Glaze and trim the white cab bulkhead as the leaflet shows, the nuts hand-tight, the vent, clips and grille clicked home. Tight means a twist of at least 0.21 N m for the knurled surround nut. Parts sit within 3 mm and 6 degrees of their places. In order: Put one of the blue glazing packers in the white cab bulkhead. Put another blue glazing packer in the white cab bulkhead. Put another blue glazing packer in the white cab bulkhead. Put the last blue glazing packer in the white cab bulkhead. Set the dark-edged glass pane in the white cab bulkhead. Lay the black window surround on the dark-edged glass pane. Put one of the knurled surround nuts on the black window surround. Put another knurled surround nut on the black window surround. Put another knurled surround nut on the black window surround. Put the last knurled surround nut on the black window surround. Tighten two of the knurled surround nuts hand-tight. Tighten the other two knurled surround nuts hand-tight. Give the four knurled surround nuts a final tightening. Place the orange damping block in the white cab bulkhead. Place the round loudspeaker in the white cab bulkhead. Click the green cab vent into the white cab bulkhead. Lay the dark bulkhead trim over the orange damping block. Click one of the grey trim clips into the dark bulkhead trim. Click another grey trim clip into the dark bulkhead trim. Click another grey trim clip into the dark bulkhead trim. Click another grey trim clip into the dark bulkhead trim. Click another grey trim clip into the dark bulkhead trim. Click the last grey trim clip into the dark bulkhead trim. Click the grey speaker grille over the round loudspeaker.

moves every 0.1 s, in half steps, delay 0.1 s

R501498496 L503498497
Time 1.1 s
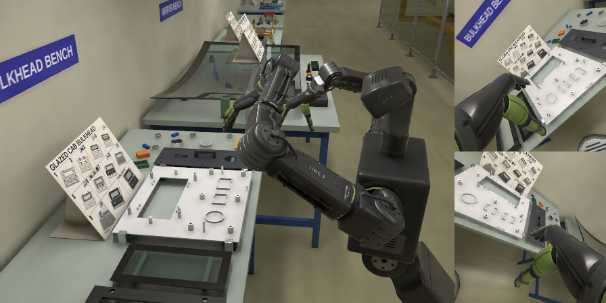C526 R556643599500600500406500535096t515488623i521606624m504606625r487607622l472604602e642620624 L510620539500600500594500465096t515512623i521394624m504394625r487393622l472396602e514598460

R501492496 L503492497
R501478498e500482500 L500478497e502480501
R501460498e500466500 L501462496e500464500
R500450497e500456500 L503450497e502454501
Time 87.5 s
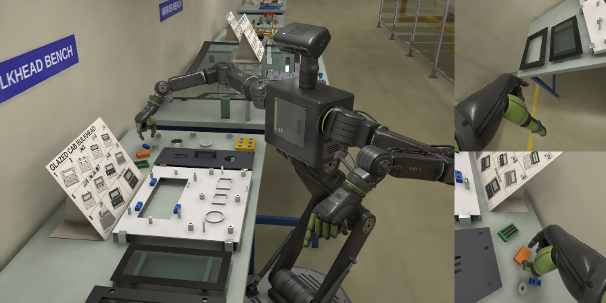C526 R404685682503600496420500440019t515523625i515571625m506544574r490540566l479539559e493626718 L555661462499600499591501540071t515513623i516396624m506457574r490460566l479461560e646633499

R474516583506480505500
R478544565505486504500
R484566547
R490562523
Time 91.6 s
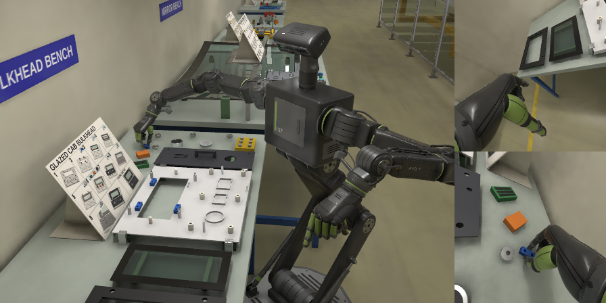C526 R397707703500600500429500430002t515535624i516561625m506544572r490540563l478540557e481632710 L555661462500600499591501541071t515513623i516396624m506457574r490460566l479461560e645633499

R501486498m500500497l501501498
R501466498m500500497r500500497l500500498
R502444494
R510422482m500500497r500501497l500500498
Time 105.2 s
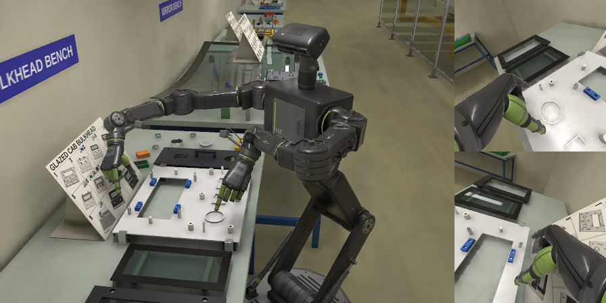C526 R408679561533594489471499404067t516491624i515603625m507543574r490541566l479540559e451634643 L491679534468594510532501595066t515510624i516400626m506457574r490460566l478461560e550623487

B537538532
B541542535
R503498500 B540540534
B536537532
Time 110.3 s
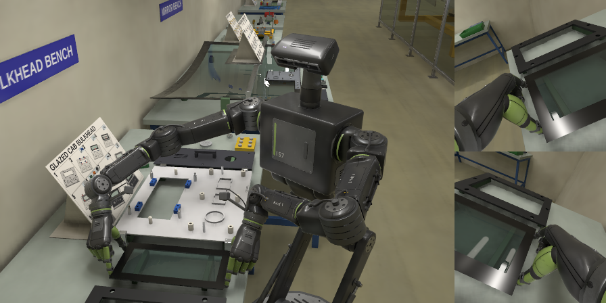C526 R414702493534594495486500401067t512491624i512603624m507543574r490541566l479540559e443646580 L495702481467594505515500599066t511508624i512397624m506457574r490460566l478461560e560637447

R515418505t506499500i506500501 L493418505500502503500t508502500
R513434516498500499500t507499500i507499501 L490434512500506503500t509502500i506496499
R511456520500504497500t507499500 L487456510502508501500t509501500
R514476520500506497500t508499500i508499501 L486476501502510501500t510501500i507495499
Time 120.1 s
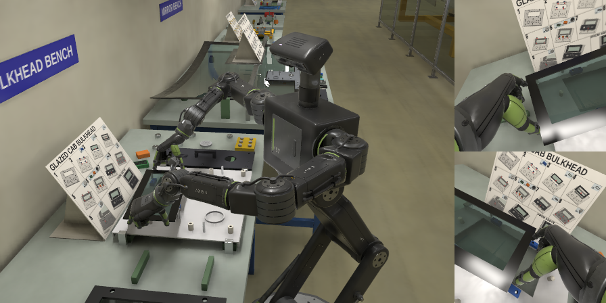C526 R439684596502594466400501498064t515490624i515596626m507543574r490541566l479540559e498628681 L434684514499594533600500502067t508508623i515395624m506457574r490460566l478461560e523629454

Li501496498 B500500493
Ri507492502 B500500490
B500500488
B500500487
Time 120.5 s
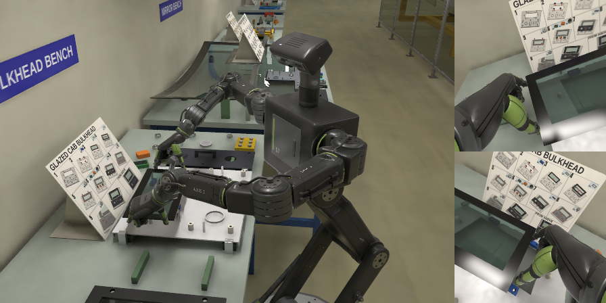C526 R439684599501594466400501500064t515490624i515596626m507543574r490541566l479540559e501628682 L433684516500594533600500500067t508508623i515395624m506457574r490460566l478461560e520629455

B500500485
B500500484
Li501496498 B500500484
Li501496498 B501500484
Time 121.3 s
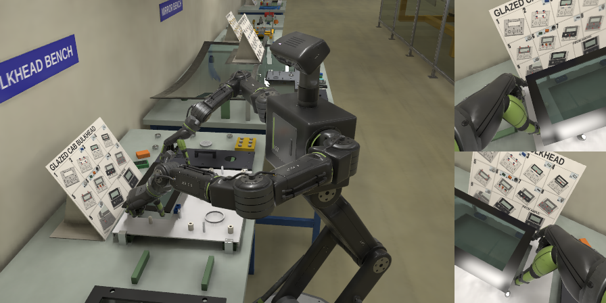C526 R443684610498594466400501510064t515490624i515595626m507543574r490541566l479540559e512628687 L429684528503594533600500490067t508508623i515395624m506457574r490460566l478461560e510629459

B500500490
B500500492
B500500494
hold
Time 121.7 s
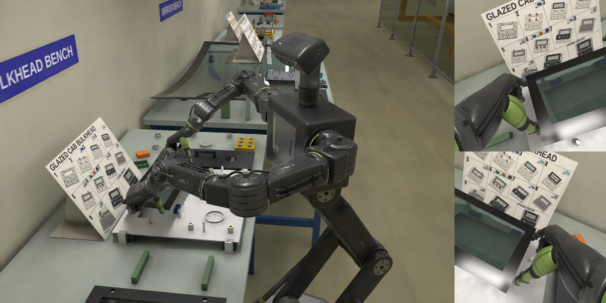C526 R445684614497594466401501513064t515490624i515595626m507543574r490541566l479540559e516628689 L428684533504594533599500487067t508508623i515395624m506457574r490460566l478461560e507629461

B500500498
B500500495
B500500490
B500500488
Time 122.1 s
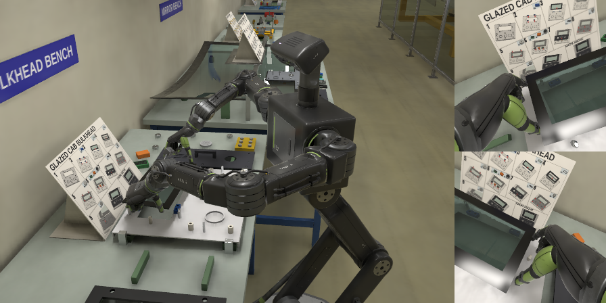C526 R445684615496594466401501514064t515490624i515595626m507543574r490541566l479540559e518628690 L428684534505594533599500486067t508508623i515395624m506457574r490460566l478461560e506629462

Li500495498 B500500490
hold
hold
Li501497498
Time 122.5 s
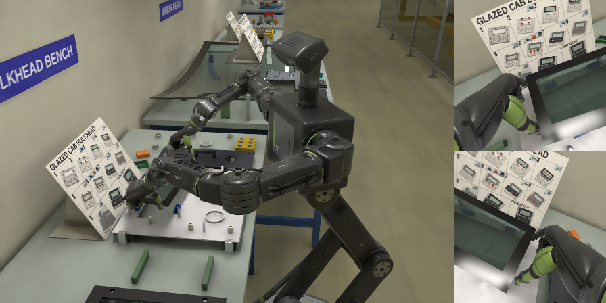C526 R447684619495594466401501517064t515490624i515595626m507543574r490541566l479540559e521628691 L427684538505594533599500483068t507508623i515394623m506457574r490460566l478461560e503629464

hold
Li501498499
hold
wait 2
R503496484 L505496512503496500500
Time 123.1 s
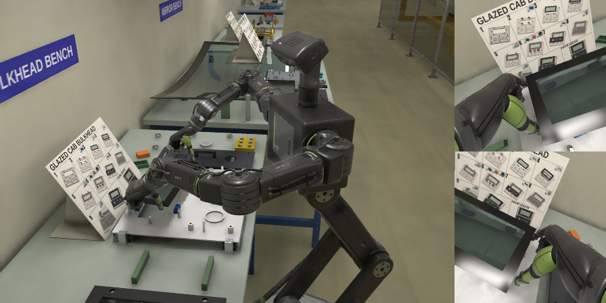C526 R447684619495594466401501517064t515490624i515595626m507543574r490541566l479540559e521628691 L427684538505594533599500483067t507508623i515395624m506457574r490460566l478461560e503629463

R500502484497488503500 L509500511503494500500
R495508485499486502500 L513506509501492498500
R492512485499484502500 L516512509501490498500
R492514485500484503500 L516514509503488500500
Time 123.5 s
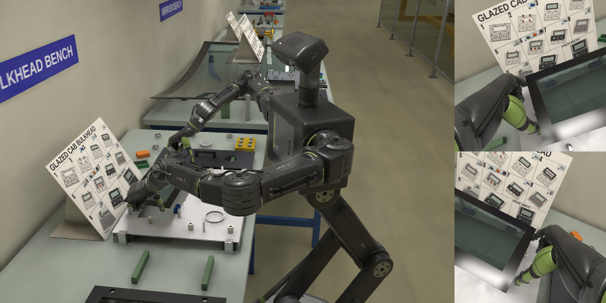C526 R445686619497594466401501513063t515490624i515595626m507543574r490541566l479540559e520628691 L428685538505594533599500486067t508508623i515395624m506457574r490460566l478461560e503629463

R492514485497484503500i508494502 L515516507503488500500
R493510484497486503500 L515512507503490500500
R496508483499486502500 L513506509503492500500i501497498
Ri507494501 L509502511
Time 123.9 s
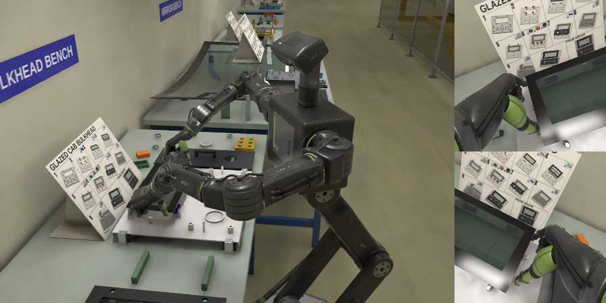C526 R443689619498594466400501508064t515490624i516595627m507543574r490541566l479540559e519628690 L431690537502594534600500492067t508508623i515395624m506457574r490460566l478461560e505631461

R503498484i507495501 L505498512501496498500
Ri507497501 Li502497498
L504492511
Ri506497501
hold
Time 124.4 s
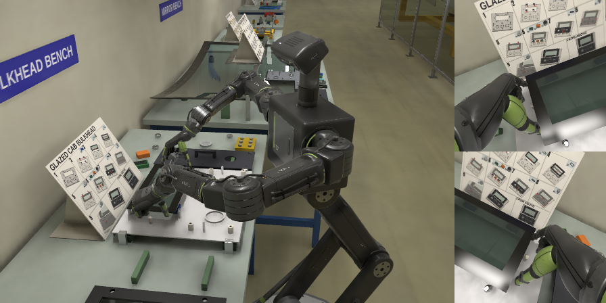C526 R442690619499594466400501506064t515490624i516596626m507543574r490541566l479540559e518629690 L431690536502594533600500493067t508508623i515395624m506457574r490460566l478461560e505632461

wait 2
L504494514i501496498
R506496487499494502500 L501496517
R508500488499496502500 L500498516503500500500
R507504485 L501502514
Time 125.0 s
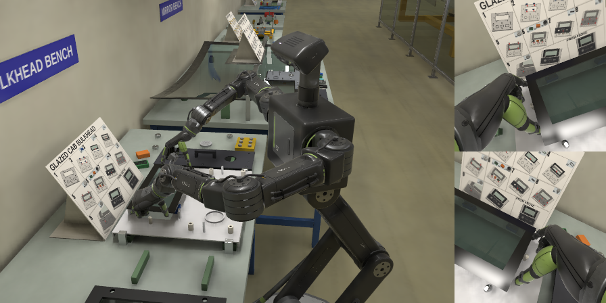C526 R443691619499594466400501507065t515490624i516597626m507543574r490541566l479540559e518629690 L431691537502594533600500493067t508508623i515395624m506457574r490460566l478461560e505632461

R506506484 L504506514
R503506484i506495501 L504506514
R503506484 L504506514
R506508484 L505506512i500496498
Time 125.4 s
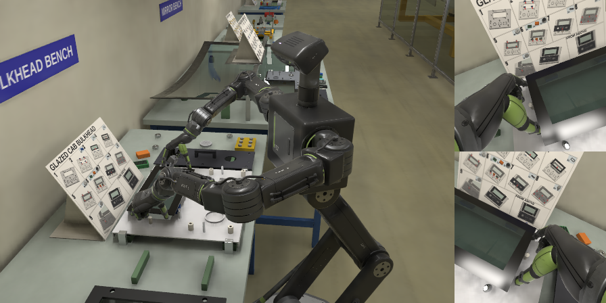C526 R443693619498594466400501508065t515490624i516597626m507543574r490541566l479540559e518629690 L430693537503594533600500492067t508508623i515395624m506457574r490460566l478461560e504634462

R506508484i506494502 L504506511
R503506484497492503500 L502504513
R502502483i506493502 L502502513
R502500483 L500500513
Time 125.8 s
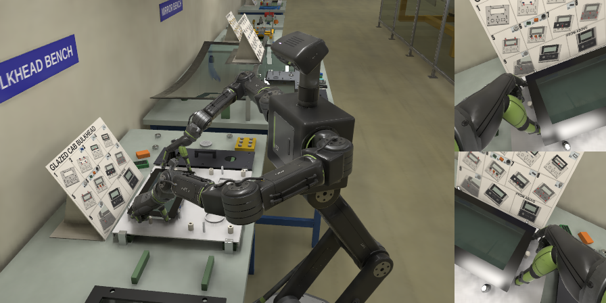C526 R443696619498594466400501507064t515490624i515596626m507543574r490541566l479540559e517629690 L431696537503594533600500492067t508508623i515395624m506457574r490460566l478461560e504635462

R503500484 L501498511
R506498484i506494501 L505498512i501496498
R509498484 L508498512i501496498
R510498482 L508498512
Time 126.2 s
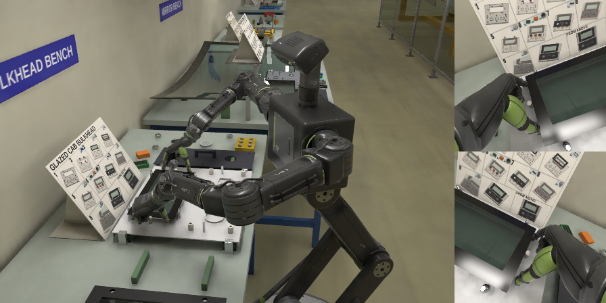C526 R442697619498594466400500507064t515490624i515595626m507543574r490541566l479540559e517629690 L430697537503594533600500492067t508508623i515395624m506457574r490460566l478461560e504636462

R510498482 L508496512
R506498484 L505496512
Ri505493502 L502496513
R503498484
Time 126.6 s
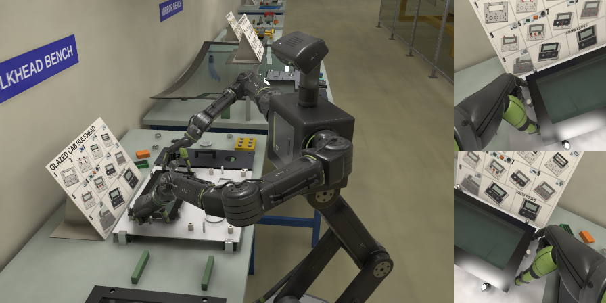C526 R443697619498594466400500507064t515490624i515595626m507543574r490541566l479540559e517629690 L431697537503594533600500492067t508508623i515395624m506457574r490460566l478461560e504636462

L501494511i502496498
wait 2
L505494512i501496498
Ri506495501
hold
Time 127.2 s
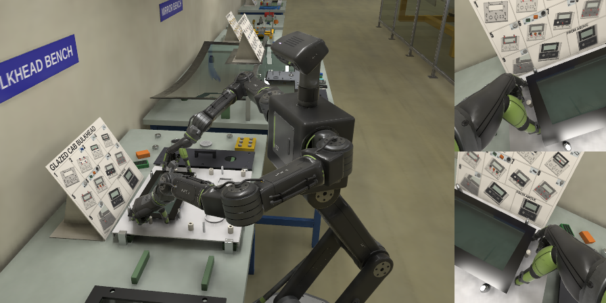C526 R443697619498594466400500507063t515490624i515594626m507543574r490541566l479540559e516629690 L431698537503594533600500492067t509508623i515395624m506457574r490460566l478461560e504636462

hold
hold
Ri507495502 Li501495498
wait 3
R506494490t500499500i507495501 L502494507t516500500i502495497
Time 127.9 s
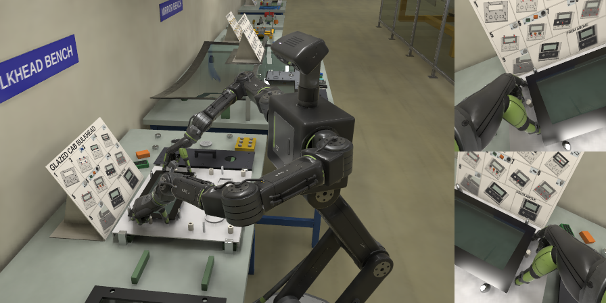C526 R443697619498594466400500507064t515490624i515595627m507543574r490541566l479540559e516629690 L431698537503594533600500492067t509508623i515394624m506457574r490460566l478461560e504636462

R507492495i507497501 L503494500
R507492501t500499500i506498501 L502492494t514500500
R507490504i505499501 L499488492t510499501i499499500
R506480505i504498500 L501480493t507499500i499501500
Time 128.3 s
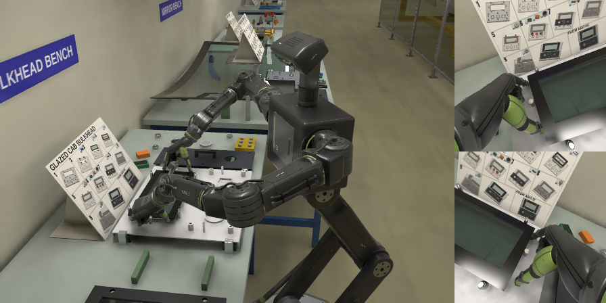C526 R443697621498594466400500506065t515490624i519596627m507543574r490541566l479540559e518629690 L430697536503594534600500492069t515509623i517393623m506457574r490460566l478461560e505636461

R505470504i504499500 L504468493t505498500i499502500
R502454501i502502499 L504454495t503499500i499502501
R497442500i497506499 L505440497500498500500t500499500
R486426488i494508498e503498503 L523430498t501500500e508458488
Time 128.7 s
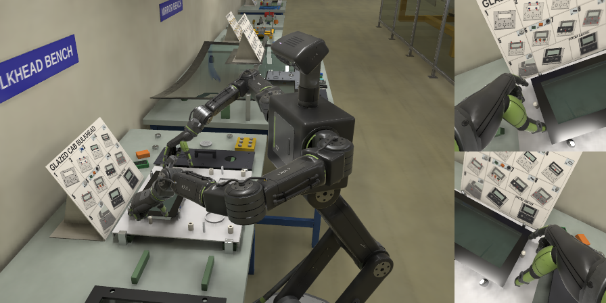C526 R444690622498594465400500504065t515489623i522596627m507543574r490541566l479540559e521627691 L430690535502594534600500493067t519507623i515395624m506457574r490460566l478461560e506634460

R477418475500498500500i494507498e491500498 L538428499500496500500t497503500e516454482
R475440471500484500500e464508493 L538450499500484500500
R478472473501470498500 L533476499501470498500t497503500
R475486474502464501500 L533486499501464498500
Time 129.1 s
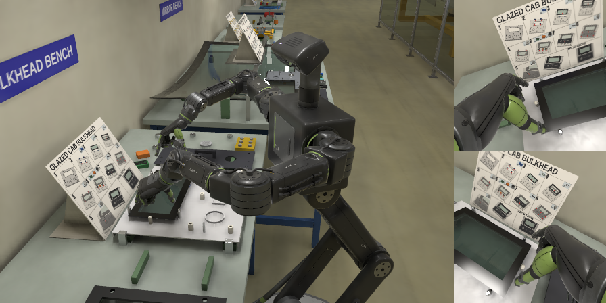C526 R439676617501594465400500496069t515489623i516603625m507543574r490541566l479540559e518628690 L437678534499594534600501501069t516510623i515396624m506457574r490460566l478461560e508625457

R472492471500464500500 L537490500500464500500
R466494466500464500500e445512481 L541494501500466500500
R461496459500462503500e437512475 L548498502500466500500
R460494458500464503500e437510469 L552500500501464498500
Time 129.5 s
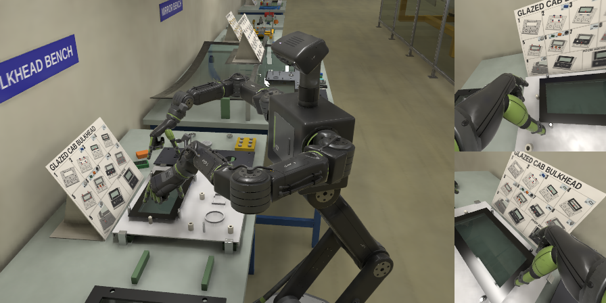C526 R432675611511594467405500469069t515489623i515604624m507543574r490541566l479540559e508631686 L445676535490594533596500528070t515511623i515396624m506457574r490460566l478461560e508624457

R460494458500464500500 L552502500501464498500
R461496459500464500500 L552498500500464500500
R463498457500464503500 L552498500498464499500
R463498457500464503500 L550498500500466497500e480492530
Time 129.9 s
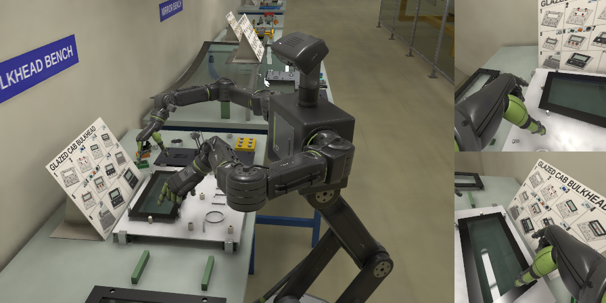C526 R423675602520594471417500444069t515489623i515604624m507543574r490541566l479540559e494633679 L455676535481593530584500554070t515511623i515396624m506457574r490460566l478461560e506624459

R464500462500466500500 L547502501501468498500
R474508469500474500500 L538510501500474500500
R487518481500484503500 L526518501498484499500
R498514490 L514514499
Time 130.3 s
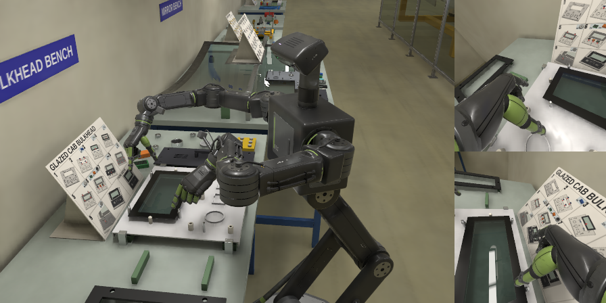C526 R416676594525594476432500427069t515489623i515604624m507543574r490541566l479540559e482637668 L463678535475593525571500570070t515511623i515396624m506457574r490460566l478461560e502624465

R501504496
R504498498500500500500
R504498498
hold
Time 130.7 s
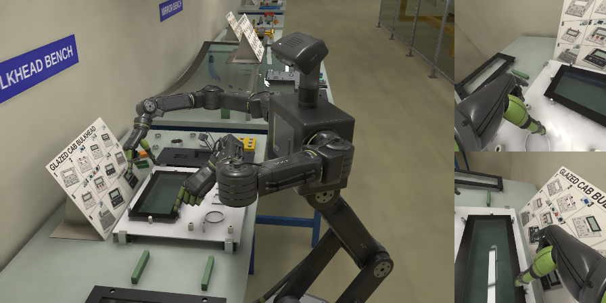C526 R416678594525594477433499426069t515489623i515604624m507543574r490541566l479540559e480638666 L464679535475594525570500571070t515511623i515396624m506457574r490460566l478461560e501625466

B501501503
L503498500 B505505512
B510511525
B514517538
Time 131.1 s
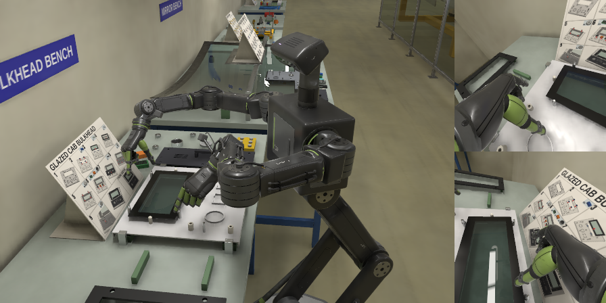C526 R414678589526594477435499424069t515489623i515604624m507543574r490541566l479540559e478638664 L465679531475594524568500573070t515511623i515396624m506457574r490460566l478461560e502625464

B518522549
B522527558
B525531566
B526533572
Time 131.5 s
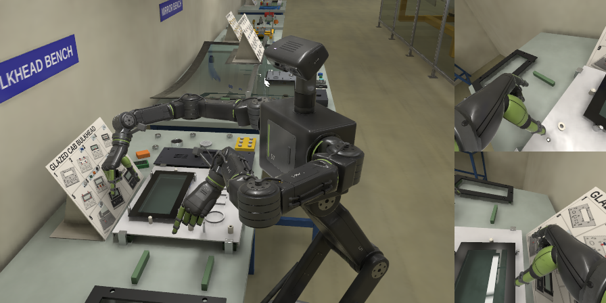C526 R407678552529594481448499415069t515489623i515604624m507543574r490541566l479540559e460638640 L465679503471594520556500583070t515511623i515396624m506457574r490460566l478461560e513625445

B526534575
B526534574
B526533572
B525531568
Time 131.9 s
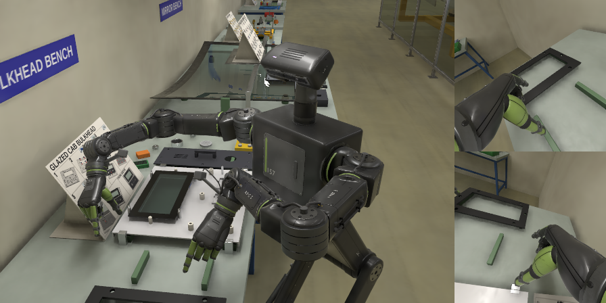C526 R407678499533594489468499405069t515489623i515604624m507543574r490541566l479540559e440638598 L475679465468594513536500593070t515511623i515396624m506457574r490460566l478461560e534625419

B522527560
B519523552
B515519542
B511513530
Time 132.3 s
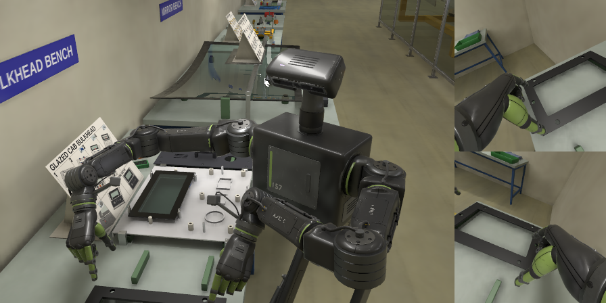C526 R416678459534594495485500401069t515489623i515604624m507543574r490541566l479540559e430638560 L489679437466594507519500598070t515511623i515396624m506457574r490460566l478461560e555625402

B506507516
Rl500499500
hold
hold
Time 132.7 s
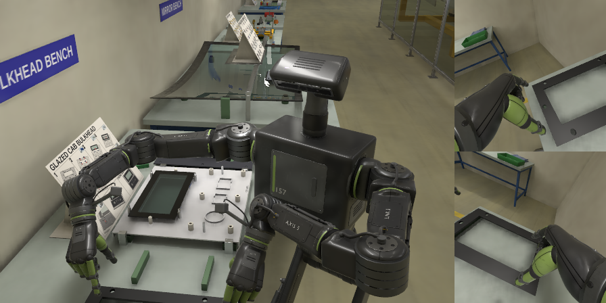C526 R419678450534594496490500401069t515489623i515604624m507543574r490541566l479539559e428638547 L493679431465594506515500599070t515511623i515396624m506457574r490460566l478461560e563625397

hold
hold
hold
hold
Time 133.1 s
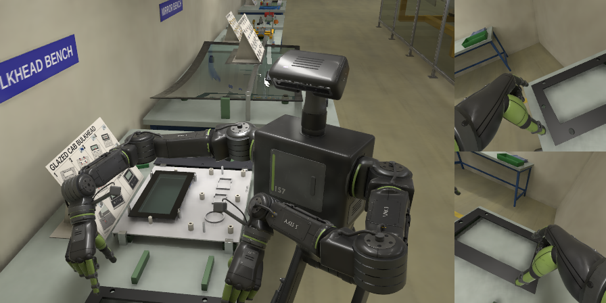C526 R419678450534594496490499401069t515489623i515604624m507543574r490541566l479539559e428638547 L493679431466594505515500599070t515511623i515396624m506457574r490460566l478461560e563625397

hold
hold
hold
hold
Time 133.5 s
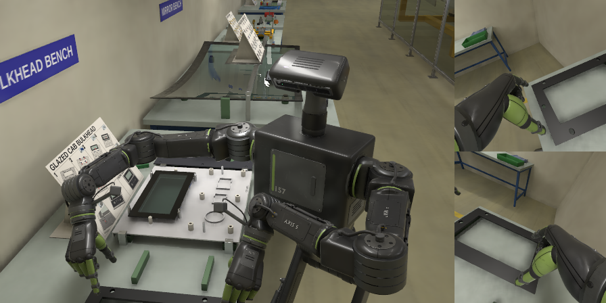C526 R418678450534594496490499401069t515489623i515604624m507543574r490541566l479539559e428638547 L493679431466594505515500599070t515511623i515396624m506457574r490460566l478461560e563625397

R487486494t500501500i500499500 L507516492t500499501i500501501
R464478487 L509536487498502499500
R439480479500502500500 L506552490
R421494472502504501500 L504558495
